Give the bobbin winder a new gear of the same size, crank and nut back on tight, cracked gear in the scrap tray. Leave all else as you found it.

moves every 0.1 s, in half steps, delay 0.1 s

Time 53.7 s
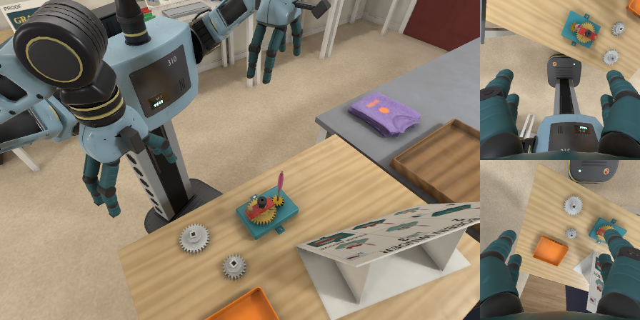C548 R454582318498600501555500584103t519441632i519560632m481560632r481440632e384558315 L515565382500600500442500418112t519566631i519434631m481434631r481566631e514546450

R576576548506480508500t500511499i500490499m500490499r500510499
R575578551506478508500t500511500i500489500m500489500r500511500
R576580553504478509500t500511500i500489500m500489500r500511500
R578580552504478509500t500512500i500488500m500488500r500512500e591494510
R580580551504478509500t500512500i500489500m500489500r500511500
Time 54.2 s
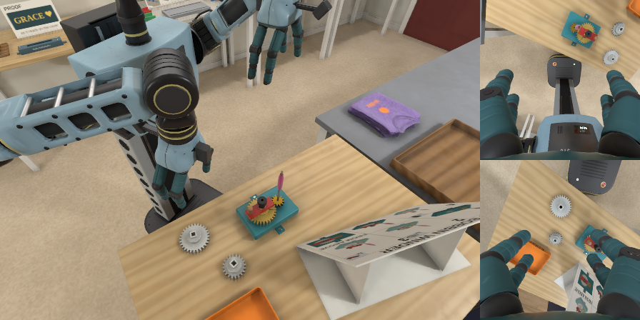C548 R470599328489599504541501591071t519457631i519544631m481544631r481456631e400557314 L515566381500600500442500418112t519566631i519434631m481434631r481566631e514546449

R580580551506478508500t500512500i500489500m500489500r500511500
R580580551503478507500t500512500i500488500m500488500r500512500
R580580551503478507500t500505500i500489500m500489500r500511500
R580580551503478507500t500505500i500495500m500495500r500505500
R579582549503478507500t500501500
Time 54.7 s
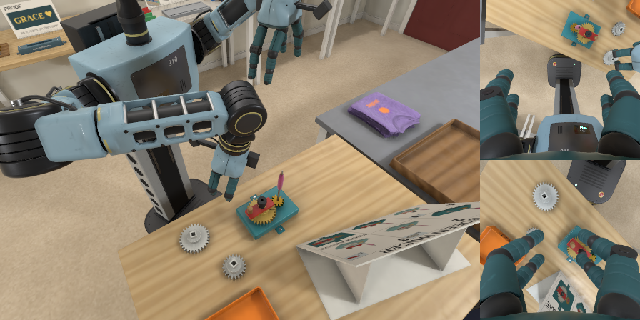C548 R488617339480598505525500597040t519473631i519529632m481529632r481471632e422558319 L515566382500600500442500418112t519566631i519434631m481434631r481566631e514546449

R576582548501478508500t500509498i500489497m500489497r500511497
R569584545501480508500t500501499i500498499m500498499r500502499
R552582537500482506500t500508498i500487497m500487497r500513497
R534576525500486504500t500497501i500502501m500502501r500498501
R516552513499490503500
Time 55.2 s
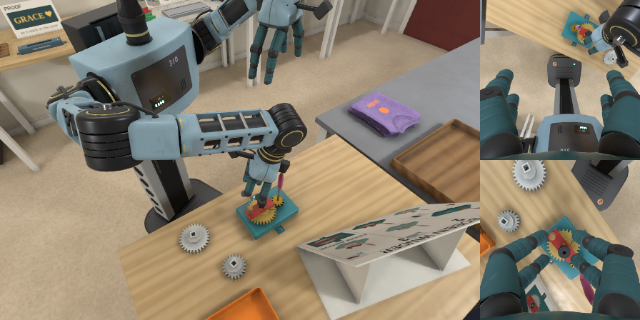C548 R503635348472596503510500600025t519479630i519521630m481521630r481479630e443568328 L516566382500600500442500418112t519566631i519434631m481434631r481566631e514546449

R507526506
hold
hold
hold
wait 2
R496498502
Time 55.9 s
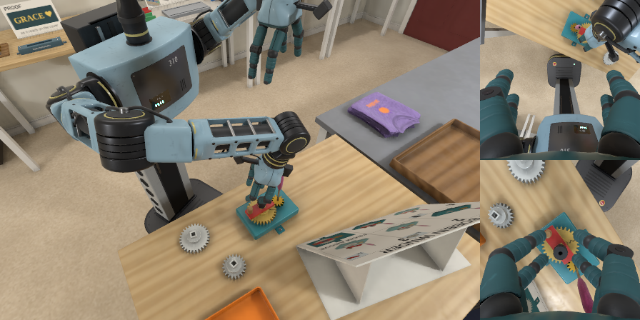C548 R505640349471596502507500600033t519475631i519524631m481524631r481476631e447572331 L516566382500600500442500418112t519566631i519434631m481434631r481566631e514546450

hold
hold
hold
R501516502
R504532500
R504542500
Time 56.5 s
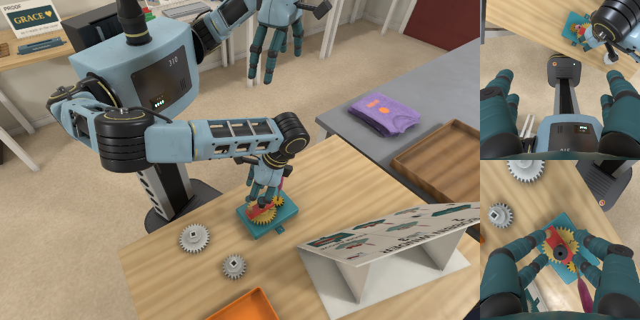C548 R505641349471596502507500600033t519475631i519524631m481524631r481476631e447572331 L515566382500600500442500418112t519566631i519434631m481434631r481566631e514546450

R501542502
R499536503
R496528502
R498516501
hold
